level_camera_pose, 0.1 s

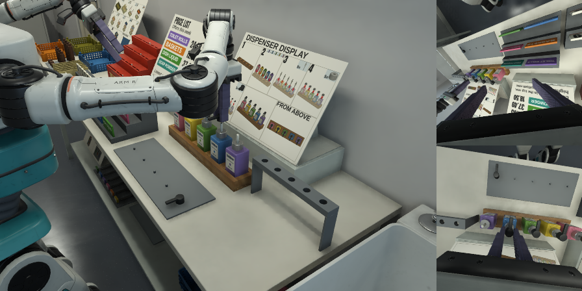R 6 442 914, 0 100 0, -54 0 84, 23. L -356 355 1237, 59 77 -22, -33 48 81, 128. Base. Camera 1445, 0 51 86, 100 0 0
R501610478500600500446500584023 L411589559559577478467548581128 B500500500

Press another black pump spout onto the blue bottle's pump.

R502611478500600501446500584000
